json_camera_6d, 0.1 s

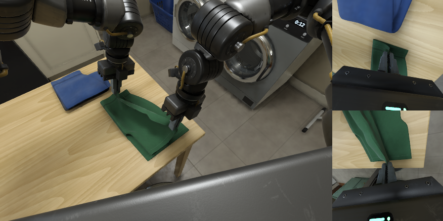R 24 44 497, -24 67 70, 75 -33 58, 4. L -188 -77 611, -25 67 70, 75 -33 58, 4. Base. Head -12 58. Camera 531, 0 -53 -85
{"right": {"position": [0.024, 0.044, 0.497], "rotation": [-0.619, -0.662, 0.422, 0.747, -0.332, 0.575], "gripper": 0.004}, "left": {"position": [-0.188, -0.077, 0.611], "rotation": [-0.619, -0.664, 0.419, 0.746, -0.328, 0.580], "gripper": 0.004}, "base": [0.000, 0.000, 0.000], "head": [-0.210, 1.013]}

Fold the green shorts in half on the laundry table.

{"right": {"position": [0.035, 0.049, 0.517], "rotation": [-0.619, -0.663, 0.421, 0.736, -0.303, 0.606], "gripper": 0.001}, "left": {"position": [-0.184, -0.076, 0.620], "rotation": [-0.619, -0.665, 0.419, 0.734, -0.299, 0.610], "gripper": 0.001}, "base": [0.000, 0.000, 0.000], "head": [-0.211, 1.013]}
